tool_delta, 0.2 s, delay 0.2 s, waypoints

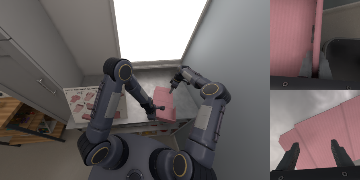R 339 664 520, -12 99 -10, -52 -14 -84, 60. L 165 712 273, 41 91 -11, -25 0 -97, 9. Base. Head 12 52. Camera 740, 0 79 62, 100 0 0

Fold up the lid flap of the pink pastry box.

R477466540504509468500 L499527501500500501491 B500500500
